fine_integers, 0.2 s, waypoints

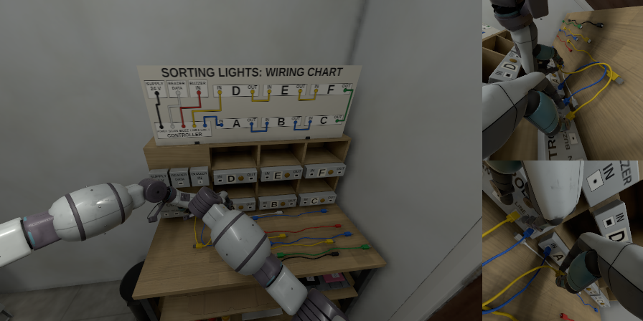R 751 49 90, 11 -44 -89, 99 3 11, 2, tips 22 42 153, 24 72 155, 9 56 78. L 776 220 86, 47 5 -88, -15 99 -2, 14, tips 22 -34 153, 23 -82 155, 9 -54 92. Base. Head 0 29. Camera 157 0 695, 88 0 -48, 0 -100 0
75117,4912,9020,19143,19313,-3301,183,2157,4197,15319,2397,7243,15536,890,5596,7842,77551,21981,8620,-2001,26420,243,1375,2189,-3415,15340,2318,-8214,15508,875,-5446,9246,0,0,0,-12,5007

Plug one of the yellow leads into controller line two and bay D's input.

74973,4729,9820,18417,19927,-3097,0,2395,5784,14828,2649,5685,15043,891,5502,7806,77043,22634,9820,-2808,26352,446,1343,2225,-3374,15337,2401,-8237,15492,873,-5452,9264,-29,-33,-1,-12,5011
